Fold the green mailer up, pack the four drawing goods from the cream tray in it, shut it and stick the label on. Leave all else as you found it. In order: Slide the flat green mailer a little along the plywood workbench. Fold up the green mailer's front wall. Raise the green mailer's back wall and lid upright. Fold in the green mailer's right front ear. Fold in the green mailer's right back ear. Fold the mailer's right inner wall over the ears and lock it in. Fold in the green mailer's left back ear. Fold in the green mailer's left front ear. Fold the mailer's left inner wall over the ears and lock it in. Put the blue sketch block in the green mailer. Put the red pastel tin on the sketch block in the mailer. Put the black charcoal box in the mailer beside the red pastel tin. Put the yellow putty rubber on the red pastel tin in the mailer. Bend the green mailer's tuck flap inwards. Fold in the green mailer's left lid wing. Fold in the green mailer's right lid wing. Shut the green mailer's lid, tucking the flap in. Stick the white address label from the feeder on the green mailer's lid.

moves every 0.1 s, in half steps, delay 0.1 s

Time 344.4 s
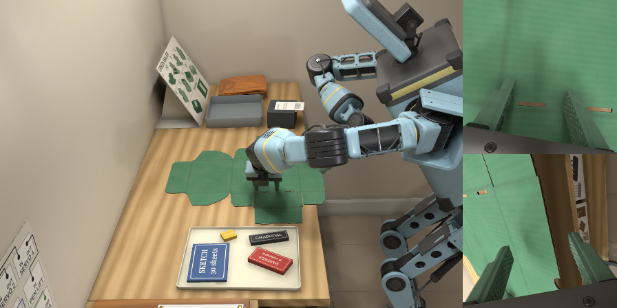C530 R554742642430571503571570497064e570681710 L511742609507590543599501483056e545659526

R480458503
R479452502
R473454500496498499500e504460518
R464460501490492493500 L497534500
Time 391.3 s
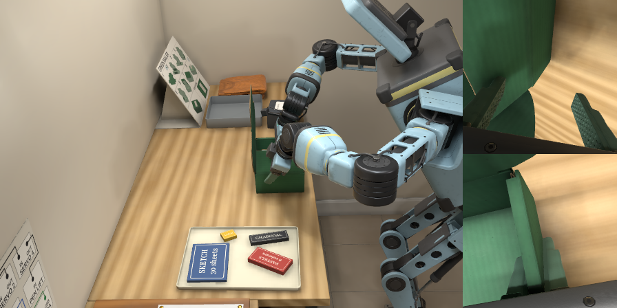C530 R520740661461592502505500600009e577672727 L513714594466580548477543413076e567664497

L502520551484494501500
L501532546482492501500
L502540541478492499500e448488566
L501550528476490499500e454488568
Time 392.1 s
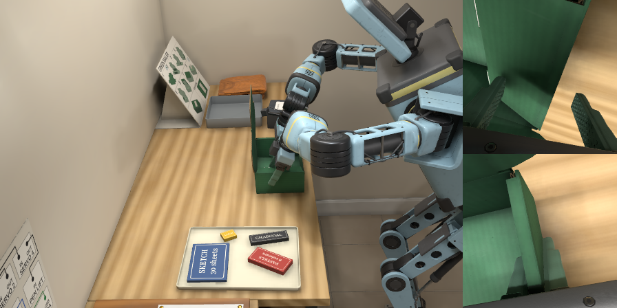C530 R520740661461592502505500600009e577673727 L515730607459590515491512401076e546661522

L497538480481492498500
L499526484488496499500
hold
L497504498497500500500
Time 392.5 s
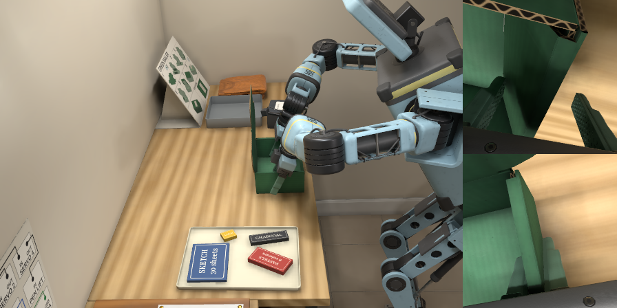C530 R520740661461592502505500600009e577672727 L515736604459591503495501400076e544663528

L496504499
L496504499498500499500
L496504499498500499460
L494502501498500499460
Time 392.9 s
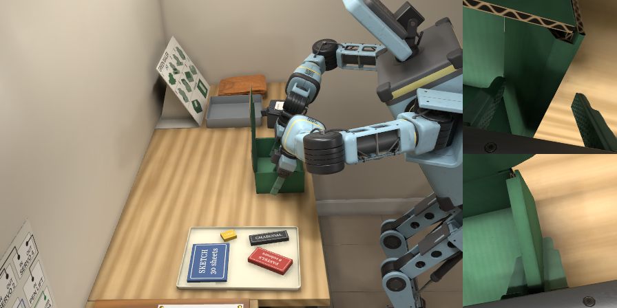C530 R520740661461592502505500600009e577672727 L515736603459591502495500400074e543663528

L494500501500500500460
L496500499500500500460
L492500491498498499461
hold
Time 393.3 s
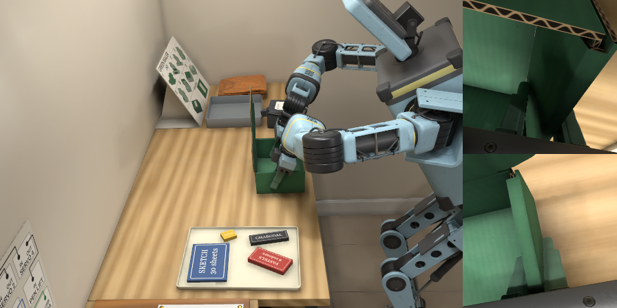C530 R520740660461592500504501600009e577672726 L516736605459591504495502400022e543663529

L492502494496500499500
L493500500497500500500
L493500500
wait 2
L492500501
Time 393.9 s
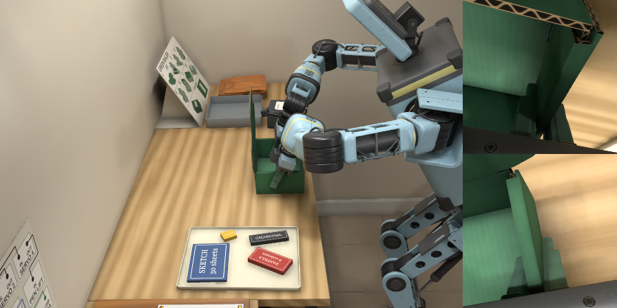C530 R520740660461592501505501600009e576672726 L515736604460592501495499400009e543663529

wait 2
L493506500500500500508
L493514500
L493524500
L493534500
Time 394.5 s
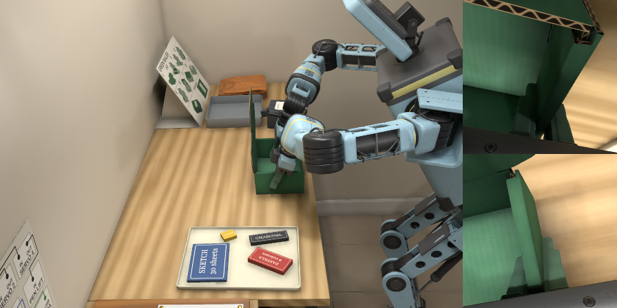C530 R520740660461592502505500600009e576672726 L515736604460591502495500400009e543663529

L494542498
L495544496
L495542496
L496540495
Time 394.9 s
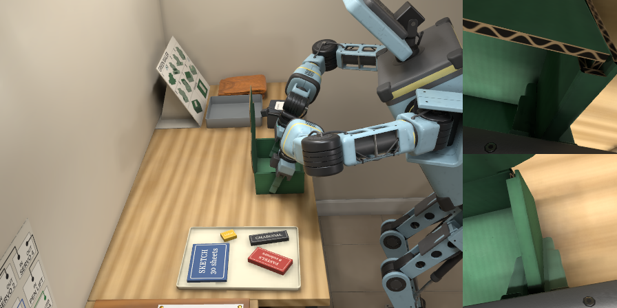C530 R520740660461592502505500600009e576672726 L515740604459591502495500400010e543665530

L496540495
hold
L494538495
hold
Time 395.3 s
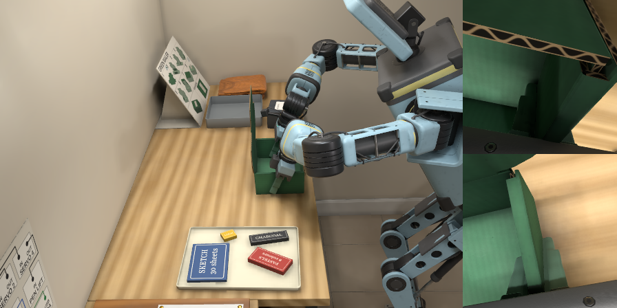C530 R520740660461592502505500600009e576672726 L515741604461592502495500400010e543666529

hold
R494504501500500500500 L494504501500500500500
hold
hold
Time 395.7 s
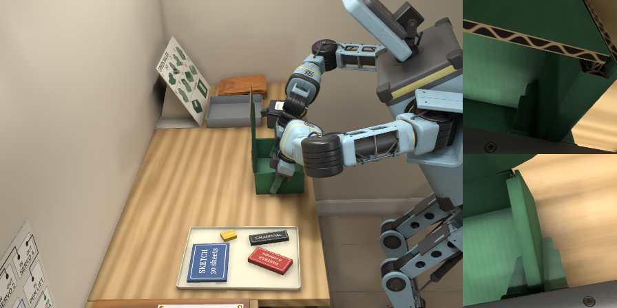C530 R519740660461592502505500600009e576672726 L514741604462592502495500400010e543666529

hold
hold
R500500500 L500500500500500500500
hold
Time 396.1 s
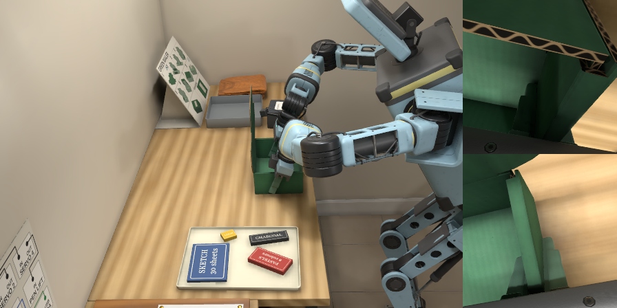C530 R519740660461592502505500600009e576672726 L514741604462592502495500400010e543666529

hold
hold
R500502500500500500515 L500502500500500500540
L500502500500500500540
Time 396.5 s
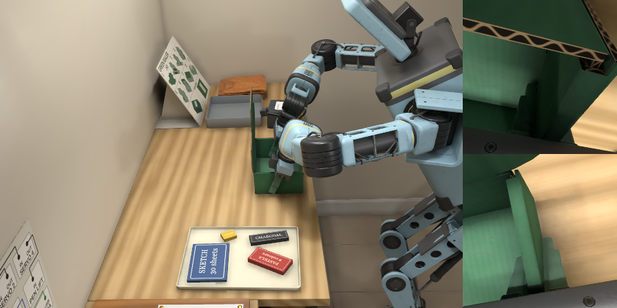C530 R519740660461592502505500600009e576672726 L514741604462592502495500400010e543666529

L500502500500500500540
L500502500500500500540
R500500500500500500500 L500502500500500500540
L500502500500500500540
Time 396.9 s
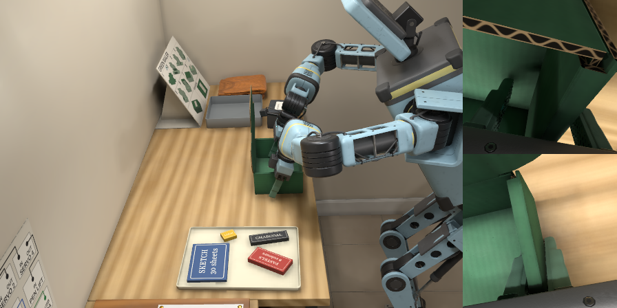C530 R519740660461592502505500600020e576672726 L514741604462593502495500400067e543666529

L500502500500500500536
hold
hold
hold
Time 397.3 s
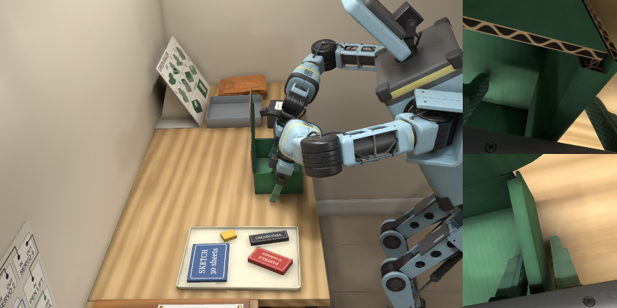C530 R519740660461592502505500600024e576672726 L514741604462593502495500400110e543666529

hold
R505502504500500503500 L502500497499500504500
R511498506 L506494495
R516466505 L511462496
R517426498 L513424500
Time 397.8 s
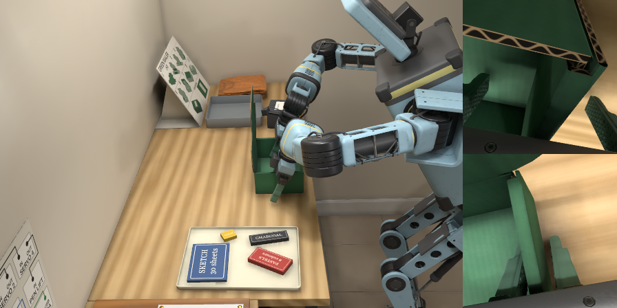C530 R521739661461592502505500600024e577671727 L515739603461592501495499400110e543665529

R516402495498500499500 L517406500
R521406496495500496500 L516410495500496497500
R538428509478502486500 L510438467502474491500
R562452524458502476500 L504470435502452487500e522480464
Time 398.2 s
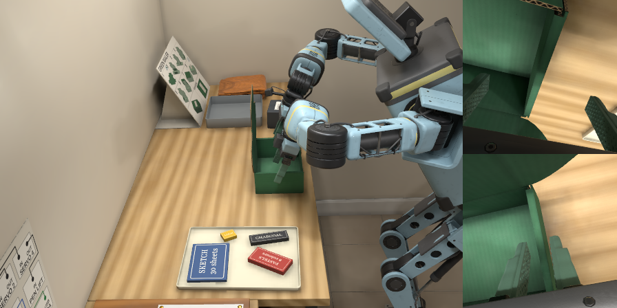C530 R525719660462592499505503600024e579662730 L518720602462592501499500400110e545657526

R575466536446502469500 L501488416504438485500
R583468539440502467500 L499492412504434485500
R582468537440502467500 L496494412505436484500
R578468536442502467500 L487496413505438484500
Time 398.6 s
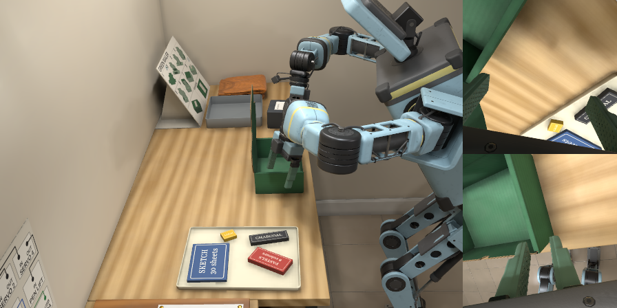C530 R542711668483591462512540591024e595666748 L519717584475596489543501410110e551655516

R557474528456500475500 L462500417506446489500
R534486518474500485500e545510524 L439506422508454493500
R515496506486500492500 L423510423508458493500
L416512422509458494500e508508489
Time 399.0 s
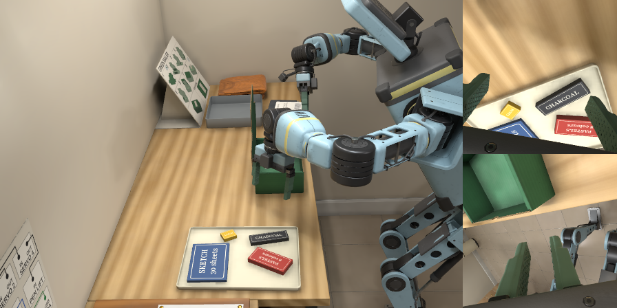C530 R552706674496579439520560577024e611671759 L509717566487598487575501433110e557658507

L415512424510460497500e501502498
L415510424508460496500
L415510424508462496500
L413510425507462498500
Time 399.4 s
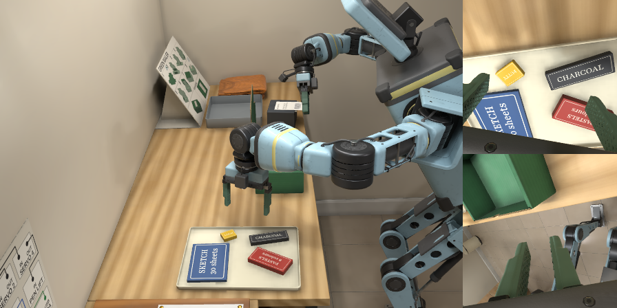C530 R553706674497578438521561576024e612671759 L491720549495599491591501460110e557660507

R500500500 L418510429507464498500
L425510437507466498500
L435510446506472499500
L450510460504478501500
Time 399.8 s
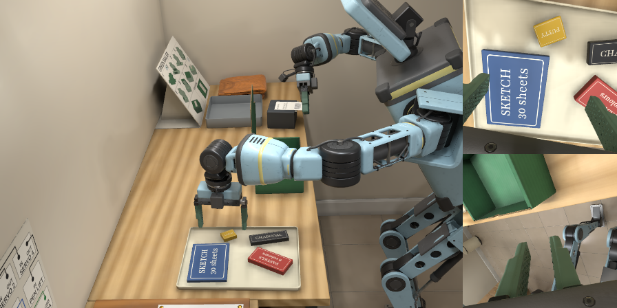C530 R552706674497578438521561576024e612671759 L475722533500600496599500486110e551662514

L461510468503484500500
L463510472503486500500
L466512475503488500500
L481524486500492500500
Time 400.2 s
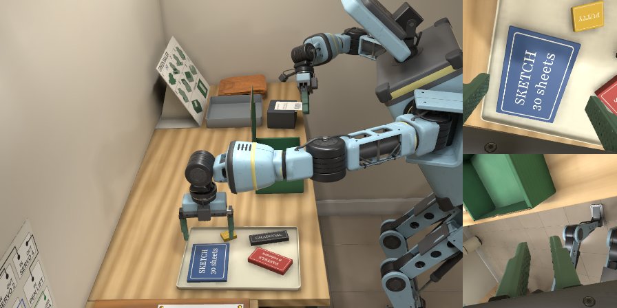C530 R553706674497578438521561576024e612671759 L467724526501600500600499499110e545665525

L494530495
L500520497
L498506499
hold
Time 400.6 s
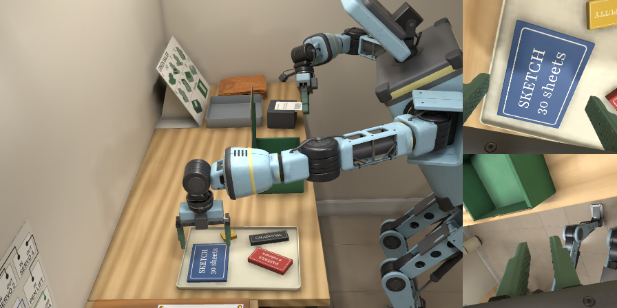C530 R552706674497578438521561576024e612671759 L466728525501600499600499501110e542669530

hold
hold
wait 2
L500498503
hold
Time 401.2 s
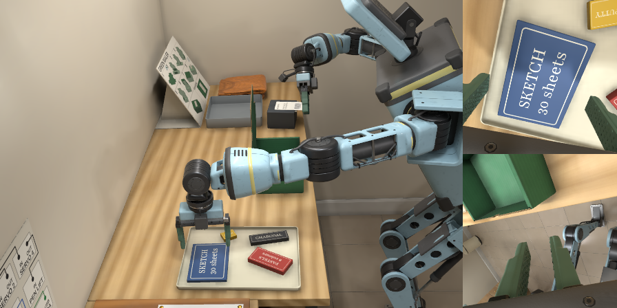C530 R553706674497578438521561576024e612671759 L465728525501600499600499501110e542669531

hold
L500502500
L500508497
L502514494502502501500
L504524491502504501500
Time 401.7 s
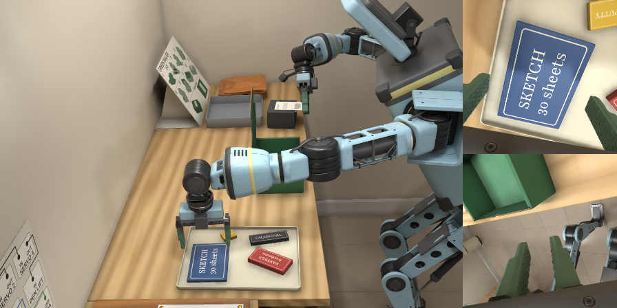C530 R553706674497578438521561576024e612671759 L466729525501600499600499501110e542669530

L504532488502506501500
L503534490
L503532492500504500500
L501532496
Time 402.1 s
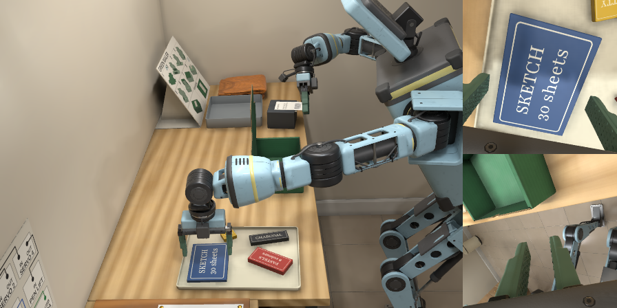C530 R553706674497578438521561576024e612671759 L466735523500600500600500498110e543672528

L498530499
L500524500
L500516500
hold
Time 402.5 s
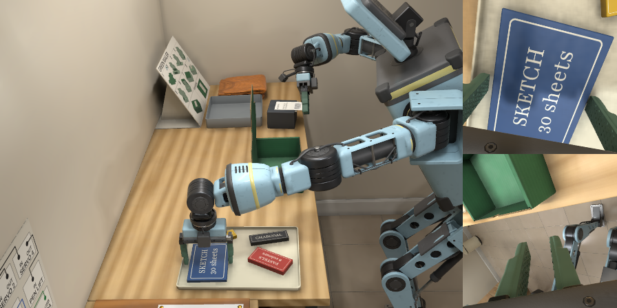C530 R552706674497578438521561576024e612671759 L467741522500600500600500496110e543675530

hold
hold
L500500500500500500460
L500500500500500500460
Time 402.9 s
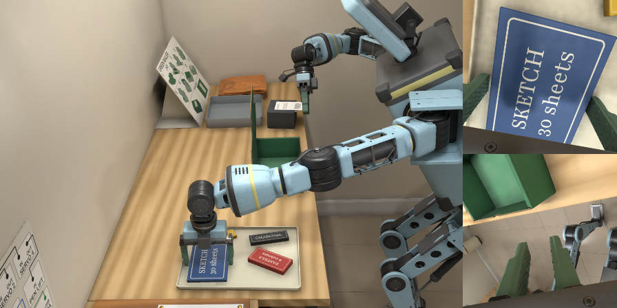C530 R552706674497578438521561576024e612671759 L467742522500600500600500496110e543676530

L500500500500500500460
L500500500500500500490
L500500500500500500490
L500500500500500500490
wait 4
L500484500
L502468501
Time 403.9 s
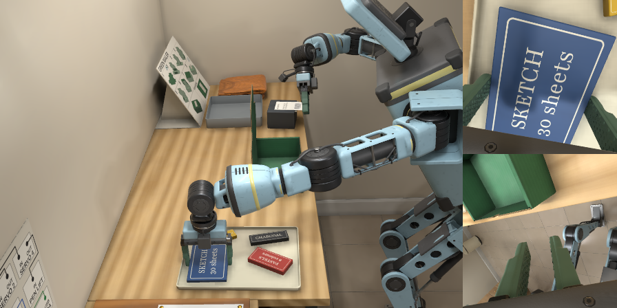C530 R552706674497578438521561576024e612671759 L467742522500600500600500496104e543676530

L515458504
L530454510
L545456514
L557464520e548466426
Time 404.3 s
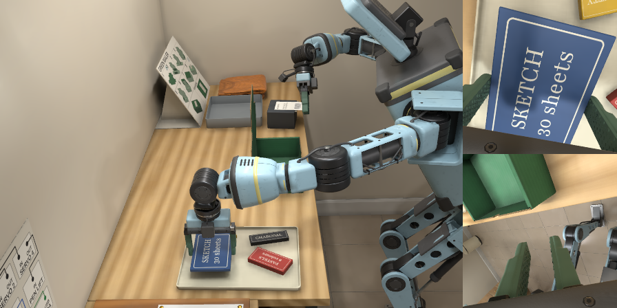C530 R552706674497578438521561576024e612671759 L471733524500600500600500496104e547670521

L566472522
L574472525
L587466530
L597462537
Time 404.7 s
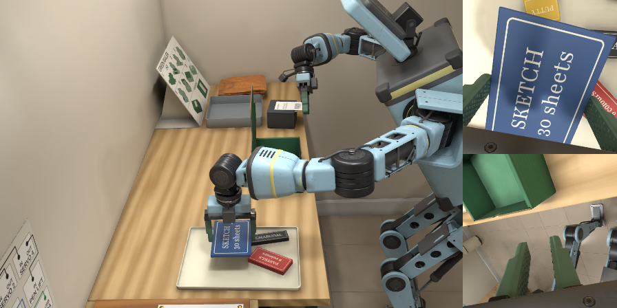C530 R552706674497578438521561576024e612671759 L485726529500600500600500496104e557665506

L597464550
L586470565
L569480584
R499500502 L556488599501502498500e486488512
